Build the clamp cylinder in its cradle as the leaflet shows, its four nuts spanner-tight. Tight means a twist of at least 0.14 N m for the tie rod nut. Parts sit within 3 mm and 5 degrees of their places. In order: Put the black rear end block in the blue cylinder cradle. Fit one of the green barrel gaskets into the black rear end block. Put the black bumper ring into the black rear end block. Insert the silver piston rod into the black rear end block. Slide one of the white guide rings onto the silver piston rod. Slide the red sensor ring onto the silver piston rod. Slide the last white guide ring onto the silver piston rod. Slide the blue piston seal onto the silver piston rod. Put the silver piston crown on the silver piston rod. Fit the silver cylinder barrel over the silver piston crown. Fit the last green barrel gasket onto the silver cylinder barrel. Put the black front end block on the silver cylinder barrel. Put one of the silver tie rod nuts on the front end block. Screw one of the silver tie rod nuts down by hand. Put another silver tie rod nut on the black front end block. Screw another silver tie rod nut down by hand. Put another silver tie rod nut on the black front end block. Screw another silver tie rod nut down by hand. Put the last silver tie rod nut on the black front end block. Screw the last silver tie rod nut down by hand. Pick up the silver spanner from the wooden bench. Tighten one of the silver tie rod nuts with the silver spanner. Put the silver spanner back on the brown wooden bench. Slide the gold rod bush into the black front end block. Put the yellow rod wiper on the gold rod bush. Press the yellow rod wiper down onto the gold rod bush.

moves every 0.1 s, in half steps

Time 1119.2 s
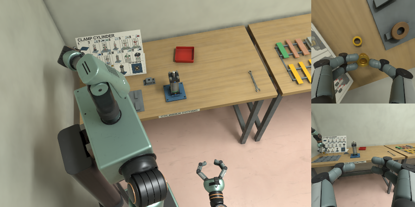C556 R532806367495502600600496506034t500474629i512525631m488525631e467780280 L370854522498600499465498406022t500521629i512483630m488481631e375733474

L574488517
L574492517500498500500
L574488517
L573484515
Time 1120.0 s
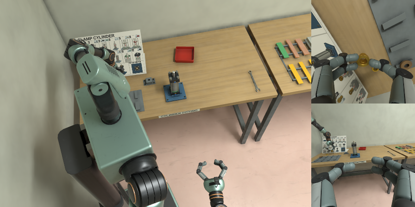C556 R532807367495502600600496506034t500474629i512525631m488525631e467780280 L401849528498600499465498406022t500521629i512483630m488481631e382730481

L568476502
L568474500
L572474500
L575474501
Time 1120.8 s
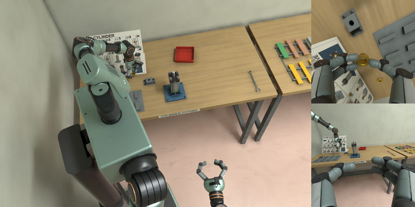C556 R532807367495502600600496506034t500474629i512525631m488525631e467780280 L430839529498600499465498406022t500521629i512483630m488481631e388732484

L565460492
L560458490
L559454486
L560448483
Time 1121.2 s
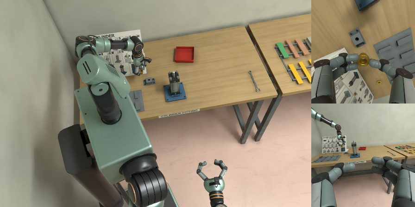C556 R532807367495502600600496506034t500474629i512525631m488525631e467780280 L445829528498600499465498406022t500521629i512483630m488482631e392731486

L557448482
L555448483
L554448483
L554448483
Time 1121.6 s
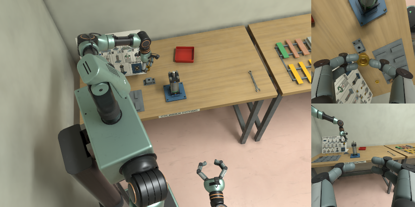C556 R532807367495502600600496506034t500474629i512525631m488525631e467780280 L456820525498600499465499406022t500521629i512483630m488482631e394731488

L553446482
L552448478
L552450478
L553454477
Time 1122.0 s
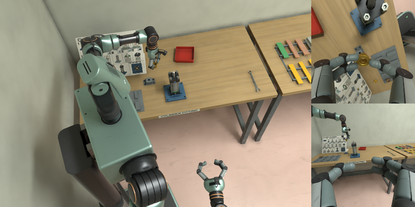C556 R532807367495502600600496506034t500474629i512525631m488525631e467780280 L468809521498600499465498406022t500521629i512483630m488482631e399736488

L557458474
L558466471
L555476470
L551484470
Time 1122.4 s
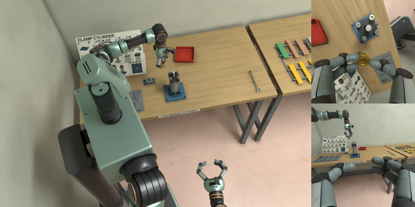C556 R532807367495502600600496505034t500474629i512525631m488525631e467780280 L480802515498600499465498406021t500521629i512483630m488482631e408748484

L545492472
L543496472
L538500476
L537502479
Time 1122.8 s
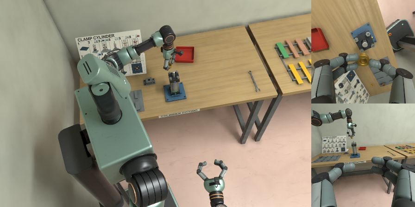C556 R532807367495502600600496506034t500474629i512525631m488525631e467780280 L490801510498600499465498406021t500521629i512483630m488482631e419757479

L528508482
L521512486
L510514492
L503512497
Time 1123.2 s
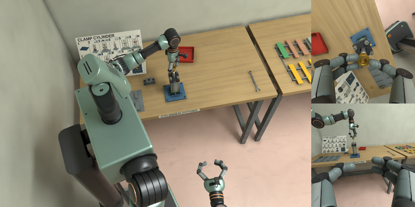C556 R532807367495502600600496506034t500474629i512525631m488525631e467780280 L495803508498600499465498406021t500521629i512483630m488482631e425762475

L497506497
hold
hold
L499498498
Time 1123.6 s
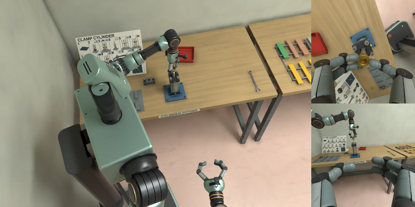C556 R532807367495502600600496506034t500474629i512525631m488525631e467780280 L495805507498600499465498406021t500521629i512483630m488482631e425762475

hold
hold
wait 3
L497496497
L495496498
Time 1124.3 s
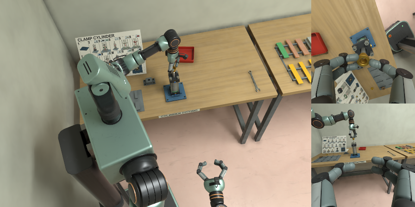C556 R532807367495502600600496506034t500474629i512525631m488525631e467780280 L495805507498600499465498406021t500521629i512483630m488482631e425762475

hold
hold
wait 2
L499498496499500503500
hold
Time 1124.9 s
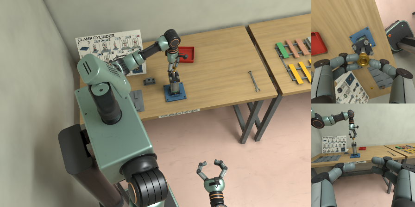C556 R532807367495502600600496506034t500474629i512525631m488525631e467780280 L494805507498600499465498406021t500521629i512483630m488482631e425762475

L499500498
L499500498
L499502498
L497502499
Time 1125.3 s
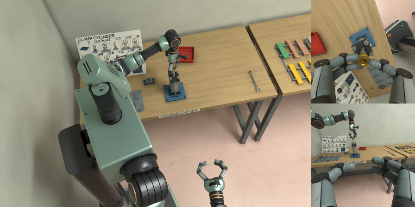C556 R532807367495502600600496506034t500474629i512525631m488525631e467780280 L495806507497600498465497406021t500521629i512483630m488482631e426763475

L497504499
L497504499
L499506498
L499508498
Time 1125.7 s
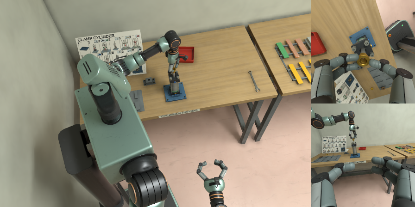C556 R532807367495502600600496506034t500474629i512525631m488525631e467780280 L494807507497600498465498406021t500521629i512483630m488482631e426763474

L499508496
L497508497
L497508497
L497508499
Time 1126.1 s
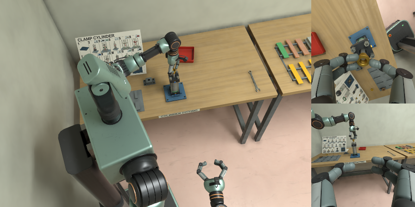C556 R532807367495502600600496506034t500474629i512525631m488525631e467780280 L494809507497600498465497406021t500521629i512483630m488482631e425764473

L497508499
L497508499
L497508497
L499508496
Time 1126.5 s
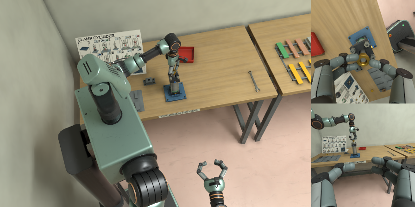C556 R532807367495502600600496506034t500474629i512525631m488525631e467780280 L494812507497600498465497406021t500521629i512483630m488482631e426764473

L499506498
L499506498
L499506498
L499508498
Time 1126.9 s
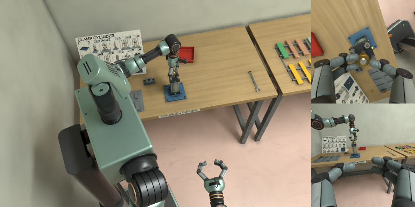C556 R532807367495502600600496506034t500474629i512525631m488525631e467780280 L494814507497600498465497406021t500521629i512483630m488482631e426765472

L499508498
L499508496
L497508497
L497508497
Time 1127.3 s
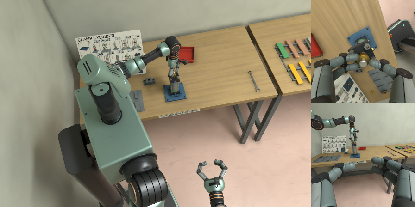C556 R532807367495502600600496506034t500474629i512525631m488525631e467780280 L494816507497600498465497406021t500521629i512483630m488482631e426766471

hold
L497502499
L499502498
L499504498
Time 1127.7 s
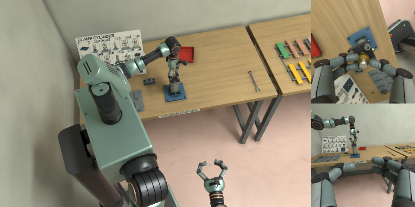C556 R532807367495502600600496506034t500474629i512525631m488525631e467780280 L495817507497600499465498406021t500521629i512483630m488482631e426766471

L497496499
hold
Li500503499
hold
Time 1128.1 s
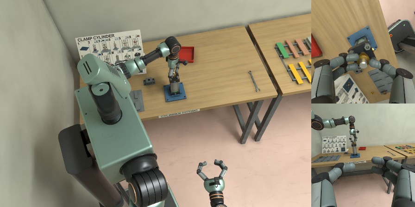C556 R532807367495502600600496506034t500474629i512525631m488525631e467780280 L494817507497600498465497406021t500521629i512483630m488482631e426766471

hold
hold
L499498498
hold
L502496499
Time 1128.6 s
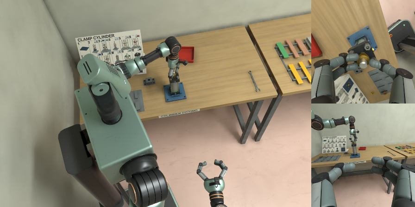C556 R532807367495502600600496506034t500474629i512525631m488525631e467780280 L494817507497600498465498406021t500521629i512483630m488482631e426766471

hold
L500498500
hold
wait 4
L497500499
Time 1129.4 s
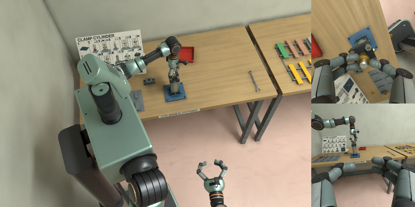C556 R532807367495502600600496506034t500474629i512525631m488525631e467780280 L495817508497600498465498406021t500521629i512483630m488482631e427766471

hold
hold
L499500498
L499502498
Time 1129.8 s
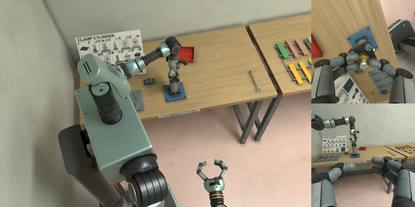C556 R532807367495502600600496506034t500474629i512525631m488525631e467780280 L495818508497600498465497406021t500521629i512483630m488482631e427766471

hold
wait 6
L497500499
L497500497
L499502496
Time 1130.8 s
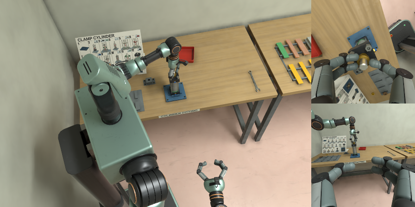C556 R532807367495502600600496506034t500474629i512525631m488525631e467780280 L495818508497600498465497406021t500521629i512483630m488482631e427766470

hold
hold
hold
Lt500497499i500501500m500503499
Lt500499500m500501500
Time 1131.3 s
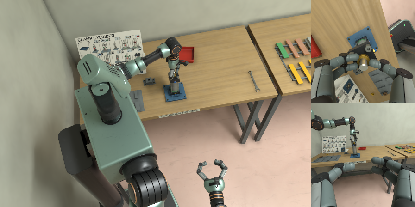C556 R532807367495502600600496506034t500474629i512525631m488525631e467780280 L495819507497600498465497406021t500521629i512483631m488481631e427767470

Lt500501500i500499500m500499500
Lt500503500i500497500m500497500
hold
Lt500501500i500496500
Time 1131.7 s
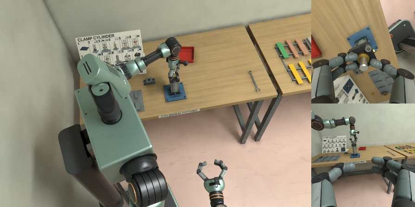C556 R532807367495502600600496506034t500474629i512525631m488525631e467780280 L495818507497600498465498406026t500523629i512481631m488479631e427767470

Lm500499499
hold
Lt500503500i500495500m500496499
Li500496500m500496500
hold
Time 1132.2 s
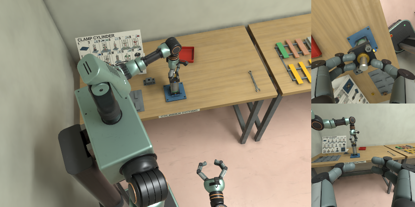C556 R532807367495502600600496506034t500474629i512525631m488525631e467780280 L495818507497600498465498406033t500526629i512476631m488475631e427767470

hold
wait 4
L498488501t500501500i500499500m500499500
L498476501
L497462499
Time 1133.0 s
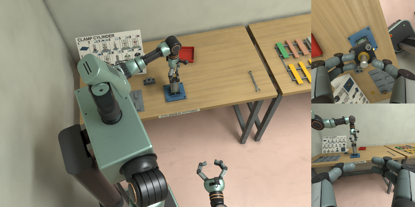C556 R532807367495502600600496506034t500474629i512525631m488525631e467780280 L495816508497600498465497406035t500527629i512474631m488474631e427766471

L493456498
L480458505502502499500
L465468514
L443482526499500498500
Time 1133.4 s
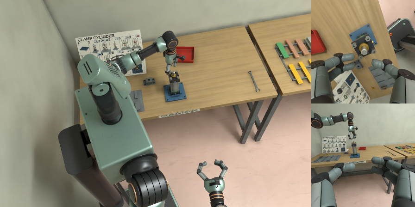C556 R532807366495502600600496506034t500474629i512525631m488525631e467780280 L490808510498600499464499407035t500527629i512474631m488474631e422762475

L426496536
L419508541
L419516541
L423524535
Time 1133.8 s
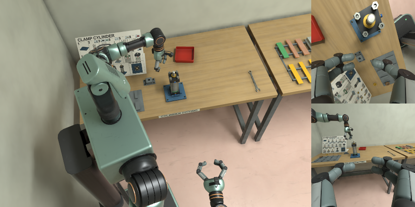C556 R532806367495502600600496506034t500474629i512525631m488525631e467780280 L474811519498600499465498406035t500527629i512474631m488474631e406748483

L424532531
L426540524
L428546519
L426552518
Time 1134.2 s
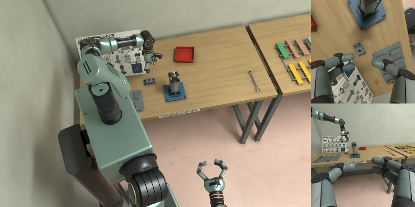C556 R532807367495502600600496506034t500474629i512525631m488525631e467780280 L458820524498600499465498406036t500527629i512474631m488474631e396736486

L426554518
L427554515
L427552511
L425550505
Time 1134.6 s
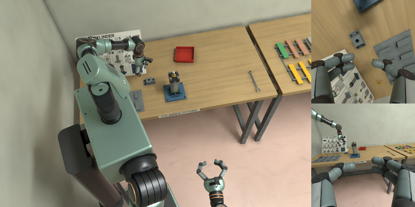C556 R532807367495502600600496506034t500474629i512525631m488525631e467780280 L443832528498600499465498406036t500527629i512474631m488474631e392734485

L418546503
L418540501
L417536499
L414534496
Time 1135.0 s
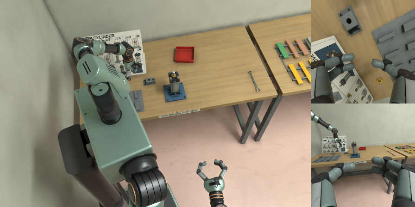C556 R532807367495502600600496506034t500474629i512525631m488525631e467780280 L428840529498600499465498406036t500527629i512474631m488474631e387732484

L413530492
L411526489
L409524487
L412524484
